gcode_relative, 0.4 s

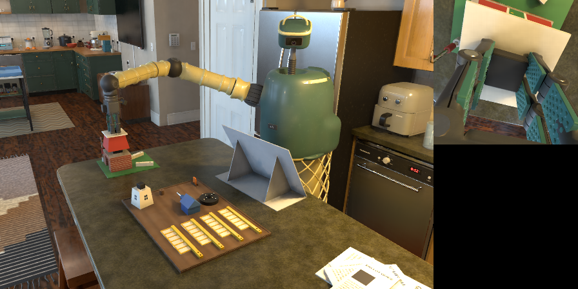R 884 -492 212, 0 0 -100, 27 96 0, 36. Base. Camera 1784 1093 797, -67 -65 -36, -69 72 0

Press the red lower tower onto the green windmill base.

G91 G1 X-1.5 Y-1.6 Z-5.1 A0.0 B0.0 C-0.5 S0.0
